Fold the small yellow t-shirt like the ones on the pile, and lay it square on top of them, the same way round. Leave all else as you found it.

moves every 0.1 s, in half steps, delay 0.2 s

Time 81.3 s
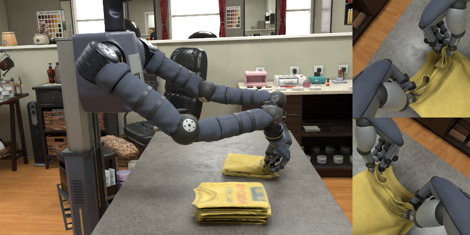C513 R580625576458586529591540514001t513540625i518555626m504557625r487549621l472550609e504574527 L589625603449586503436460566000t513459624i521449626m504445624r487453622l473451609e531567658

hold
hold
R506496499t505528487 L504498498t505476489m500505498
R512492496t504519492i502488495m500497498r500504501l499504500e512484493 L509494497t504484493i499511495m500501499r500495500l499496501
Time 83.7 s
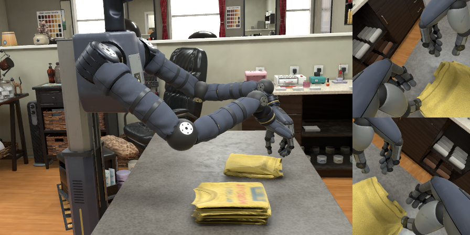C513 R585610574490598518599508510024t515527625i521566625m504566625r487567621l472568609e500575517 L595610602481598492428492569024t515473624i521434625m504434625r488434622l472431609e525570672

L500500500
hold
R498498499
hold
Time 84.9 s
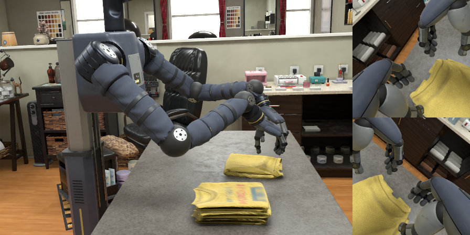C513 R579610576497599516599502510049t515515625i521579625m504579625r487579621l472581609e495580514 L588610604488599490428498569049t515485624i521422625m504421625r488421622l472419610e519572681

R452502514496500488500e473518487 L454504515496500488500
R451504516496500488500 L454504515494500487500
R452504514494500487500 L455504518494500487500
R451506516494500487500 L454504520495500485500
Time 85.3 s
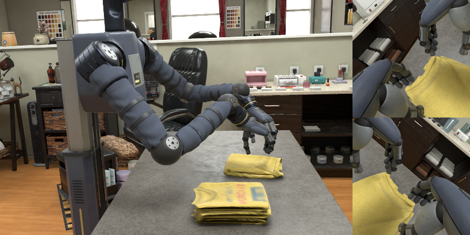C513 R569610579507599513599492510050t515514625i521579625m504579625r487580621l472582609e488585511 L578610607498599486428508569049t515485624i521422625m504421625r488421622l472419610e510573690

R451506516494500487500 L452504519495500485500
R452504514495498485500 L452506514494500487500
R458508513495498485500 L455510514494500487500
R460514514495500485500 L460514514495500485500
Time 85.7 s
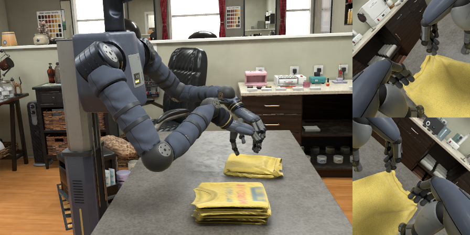C513 R560611582516598509598483510050t515514625i521579625m504579625r487580621l472582609e481589511 L570611610507598483429517568049t515485624i521422625m504421625r488421622l472419610e499573700

R459516516495500485500 L460518514495500485500
R459520516494500487500e468514501 L461520513494502487500
R462520514494500487500 L462520511496502488500
R466522511496500488500 L466520511496500488500
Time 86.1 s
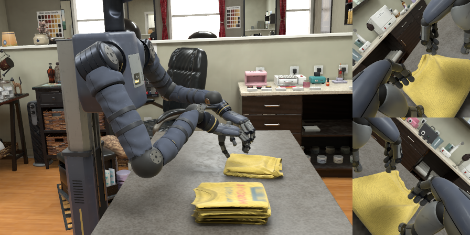C513 R550613585528596506595471512050t515514625i521579625m504579625r487580621l472582609e474594511 L560614614519596479432529567049t515485624i521422625m504421625r488421622l472419610e488573706

R467522510497500491500 L467518510496500488500
R470518509497500491500 L470518509497500491500
R478512507498500492500 L478514507499500494500
L491508503499500497500
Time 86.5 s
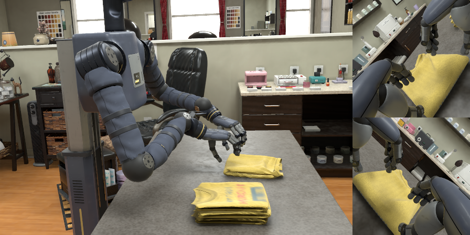C513 R544617587536593503592464513050t515514625i521579625m504579625r487580621l472581609e467596511 L554617616527593476435536567049t515485624i521422625m504421625r488421622l472419610e477573709

hold
hold
hold
hold
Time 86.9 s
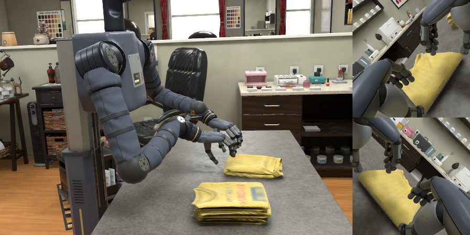C513 R540619588540592502591460513050t515514625i521579625m504579625r487580621l472581609e464597511 L550619617531592474436540566049t515485624i521422625m504421625r488421622l472419610e473574709

hold
R500502500
L501502498
hold
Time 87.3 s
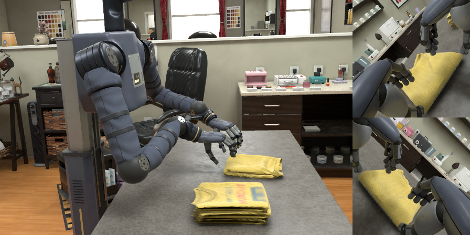C513 R540619588540592502591460513050t515514625i521579625m504579625r487580621l472581609e464597511 L550619617530592474436539566049t515485624i521422625m504421625r488421622l472419610e473574709

hold
hold
R500504500498500499500t500505500i500495500m500495500r500495500l500495500 L497504501499498497500t500493500i500505500m500505500r500505500l500504500
R498508499498498496500 L494508501
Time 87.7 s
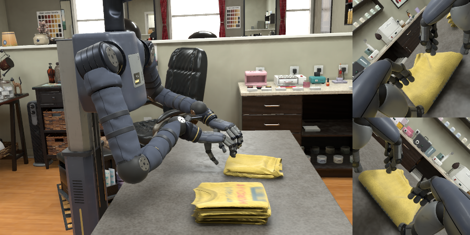C513 R540619588540592502591460513050t515514625i521579625m504579625r487580621l472581609e464597511 L550620617530592475436539566049t515485624i521422625m504421625r488421622l472419610e473574709

R496510499499498494500t500505500i500495500m500495500r500495500l500495500 L493510503499498494500t500494500m500505500r500505500l500504500
R496512499499498494500t500505500i500495500m500495500r500495500l500496500 L495510504499498494500t500497500i500504500m500505500r500505500l500504500
R497514501499498494500t500502500i500499500m500499500 L494514501499498494500t500498499i500501500m500501500l500504500
R497514501497498493500t501510498i500495499m500497499l500498500 L494514501499498494500t500490498i500505500m500502500
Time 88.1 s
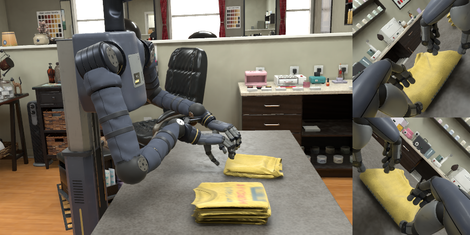C513 R540621588542591501590458514039t515519625i521574625m504573625r487574621l472576609e463598511 L549621617533591474437542565037t515478625i521426625m504426625r488426622l472423610e470576708

R497516501497498493500t500503499i500498500m500499500 L494514501497498493500t500498500i500501500
R496518499497498493500t500508498i500495499m500497499 L494514501497498493500t500492499i500504500m500503500
R497516501499498494500t499497501i500501501m500500501 L494516501497498493500t500504501i500499500m500501500
R500514500499498494500e501498496 L497516501499498494500
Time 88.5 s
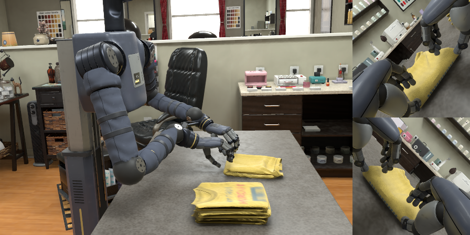C513 R540624588546589500587454517029t516526624i521569625m504571625r487571621l472573609e461598510 L548624617537589473437545563028t515473624i521430625m504429625r488429622l472426610e465578706

R500514500 L500514500499498494500
R501512498499498497500 L500514500
R503512499499500497500 L500514500499500497500
R503512499498500496500 L501512498499500497500
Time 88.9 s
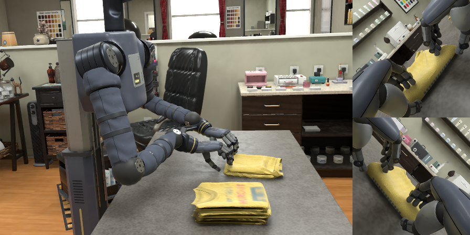C513 R540627588549587500586451518032t515524624i521571626m504571626r487571621l472573609e461598510 L548627618541587473439549562031t515476624i521429625m504430625r488429622l472426610e461581703

R502510501 L501510498499498497500
R501510498 L503508499
R501506498501500498500 Lt500501500
Rt501498500 L503506499t500502500
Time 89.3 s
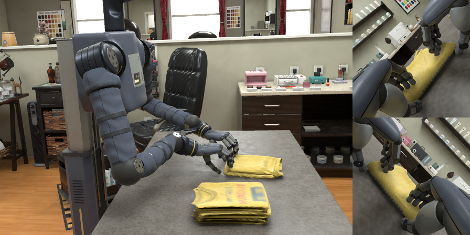C513 R540629588551586499584450519032t514524624i521571626m504571626r487571621l472573609e460598510 L548629617543586473439550561031t515475624i521429625m504430625r488429622l472426610e459583701

L503506499500500500500
Rt501497500 Lt500503501
R503506499t501502500i500494499m500495499r500496500l500496500 Lt500499501i500503500m500504500r500504500l500504500
R504506498t501503501i500493500m500494500r500495500l500495500 L503506499t500498501i500504500r500505500l500505500
R506506499i500494500m500494500r500495500l500495500 L506508499t500497500i500504500m500505500r500505500l500505500
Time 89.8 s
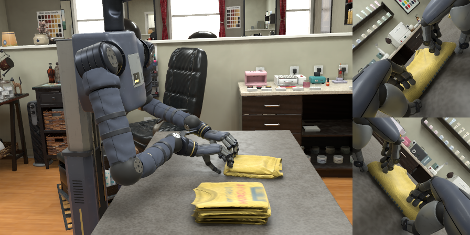C513 R540629588552586500584449519031t514525624i521571626m504571626r487571621l472573609e460598510 L549630617544586473439550561030t515475624i521429625m504430625r488429622l472426610e459583701

R508506498t500502501i500494500m500495500r500495500l500495500 L508508498t500497500i500504500m500505500r500505500l501506500
R508506498t500503500i500493499m500494499r500495500l500495500 L508508498t500497500i500504500m500505500r500505500l501506500
R507506497t500503500i500494499m500494499r500495500l500495500 L507506497i500504500m500505500r500505500l500506500
R507506497t500503500i500494500m500495500r500495500l500495500 L506506499t500499501i500504500m500505500r500505500l500506500
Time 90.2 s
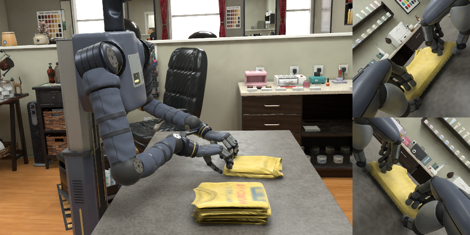C513 R540630588552586500584449519019t515530624i521564626m504564626r487566621l472568609e460598510 L549630617544586473439550561021t515470624i521433625m504435625r488435622l472432610e459583701

R507506497t500502500m500495500r500495500l500495500 L504506501t500498501i500504500m500505500r500505500l500506500
Rt500503500i500495500m500495500r500495500l501494500 L504506501500500500500t500498501i500505500m500505500r500505500l500506500
Ri500493500m500494500r500495500l501494500 L503506499t499497501i500505500m500506500r500505500l500506500
Rt500503500i500493499m500494499r500495500l500494500 L503506499t499496500i500506500m500506499r500505500l500506500
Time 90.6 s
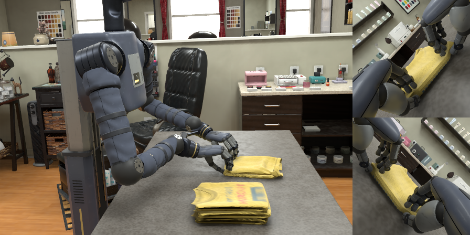C513 R542631588552586500584449519007t515535624i521556626m504557626r487558622l472560609e460598510 L550631617544586473439550561010t516465624i521439625m504441626r488442622l472441610e460584700

Rt500504500i500492498m500493499r500494500l500495500 Lt500495500i500507500m500507499r500505500l500506499
Rt499500500i499495499m500493499r500494500l500495500 Lt500499500i500508499m500507499r500506500
Rt500503499m501497498r500494499 Li500510498m500503498
R502508497499500502500t500509498i499493498m501496498 Lt500493498i500507498m500504498
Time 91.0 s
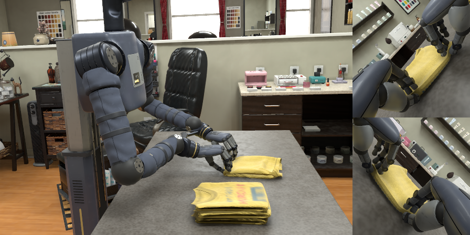C513 R542630588552585500584449519003t516535625i522552626m503553627r487552622l472553609e460598510 L550631617544586472440551561004t515462625i521442627m504445627r488448622l472449609e460584700

Rt501514496i499492497m501495497 Lt500488497i499508497m500505497
Rl500499500 Lt501485495i499510496m500507497
Ri499491497
hold
hold
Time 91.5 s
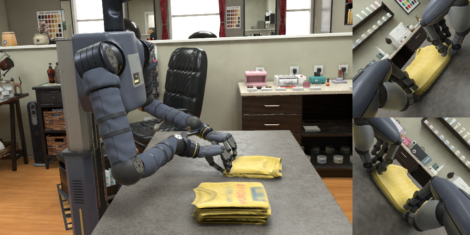C513 R542631588552585500584449519002t516536625i521552626m504553627r487548622l472549609e460598510 L550631617544585472440551561002t515462625i521444627m503445627r488453622l472451609e460584700

R501504498t501515495i498490496m500493497 L502504501t501483494i499512496
Rt502525490i498485493m501491495 Lt502474489i499517493m501510495
Rt503532485i498480491m501489494 L502502501t504467484i498521491m502512494
R502502497t503532485 Lt504467484
R501500498 L502500501m501512494
R502496497t503532485m501488494 L502496501i493517492
